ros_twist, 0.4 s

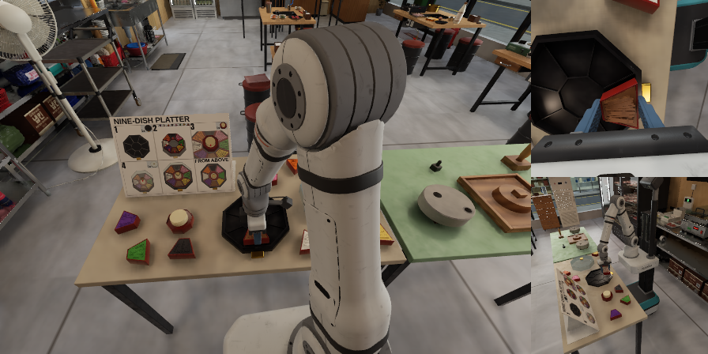R 394 111 857, 0 0 -100, -100 4 0, 55. Base. Camera 4 139 1486, 70 -10 -70, -14 -99 0

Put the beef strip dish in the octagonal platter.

twist: {linear: {x: 0.000, y: 0.000, z: -0.019}, angular: {x: 0.00, y: 0.00, z: 0.00}}
gripper: {position: 0.045}
cmd_vel: {linear: {x: 0.000, y: 0.000}, angular: {z: 0.000}}
